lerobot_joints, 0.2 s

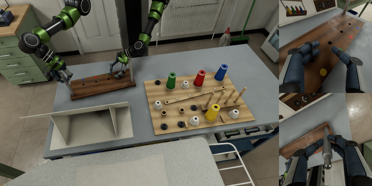R joints 38 27 67 39 -104 80, 541 -492 165, 0 0 -100, -36 -93 0, 7, tips 0 -12 144, 12 13 146, -12 11 146. L joints -42 13 47 87 -47 -1, 448 -237 44, 56 -66 -50, -76 -65 0, 31, tips 0 24 145, 12 -23 147, -12 -23 146. Torso joints 837. Base. Camera 1207 -209 813, -59 10 -80, 21 98 -4
{"right_j1.pos": 37.7, "right_j2.pos": 27.2, "right_j3.pos": 66.8, "right_j4.pos": 39.3, "right_j5.pos": -103.6, "right_j6.pos": 79.8, "right_grip.pos": 5, "right_thumb_x.pos": 0.0, "right_thumb_y.pos": -11.8, "right_thumb_z.pos": 144.4, "right_index_x.pos": 11.5, "right_index_y.pos": 12.9, "right_index_z.pos": 146.0, "right_middle_x.pos": -11.5, "right_middle_y.pos": 10.9, "right_middle_z.pos": 145.6, "left_j1.pos": -41.9, "left_j2.pos": 12.8, "left_j3.pos": 46.7, "left_j4.pos": 86.9, "left_j5.pos": -46.5, "left_j6.pos": -1.2, "left_grip.pos": 24, "left_thumb_x.pos": 0.0, "left_thumb_y.pos": 24.4, "left_thumb_z.pos": 145.2, "left_index_x.pos": 11.5, "left_index_y.pos": -23.4, "left_index_z.pos": 146.5, "left_middle_x.pos": -11.5, "left_middle_y.pos": -23.1, "left_middle_z.pos": 146.2, "t1.pos": 837.4, "forward.pos": 0.0, "left.pos": 0.0, "turn_left.pos": 0.0}

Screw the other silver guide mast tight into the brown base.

{"right_j1.pos": 37.9, "right_j2.pos": 21.5, "right_j3.pos": 75.6, "right_j4.pos": 39.2, "right_j5.pos": -88.9, "right_j6.pos": 101.9, "right_grip.pos": 0, "right_thumb_x.pos": 0.0, "right_thumb_y.pos": 8.2, "right_thumb_z.pos": 133.9, "right_index_x.pos": 11.5, "right_index_y.pos": -3.2, "right_index_z.pos": 138.5, "right_middle_x.pos": -11.5, "right_middle_y.pos": -3.6, "right_middle_z.pos": 139.1, "left_j1.pos": -41.8, "left_j2.pos": 13.1, "left_j3.pos": 45.6, "left_j4.pos": 87.4, "left_j5.pos": -46.8, "left_j6.pos": -1.6, "left_grip.pos": 27, "left_thumb_x.pos": 0.0, "left_thumb_y.pos": 24.6, "left_thumb_z.pos": 145.2, "left_index_x.pos": 11.5, "left_index_y.pos": -23.3, "left_index_z.pos": 146.6, "left_middle_x.pos": -11.5, "left_middle_y.pos": -29.9, "left_middle_z.pos": 148.5, "t1.pos": 837.2, "forward.pos": 0.1, "left.pos": 0.1, "turn_left.pos": 0.0}
